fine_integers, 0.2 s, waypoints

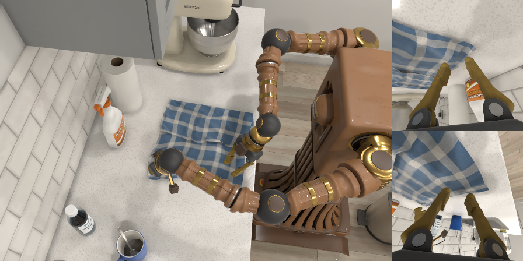R 432 215 55, 40 30 -86, -61 80 -1, 33. L 678 248 54, 32 -31 -90, 69 73 0, 33. Camera 487 723 1118, 7 -51 -86, -99 -14 0
43226,21525,5510,-8438,24931,2172,3311,67775,24765,5397,9969,25155,-2383,3288

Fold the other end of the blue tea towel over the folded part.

41348,24834,4815,-9530,24273,2646,3311,69346,25373,4951,10208,24835,-2548,3288
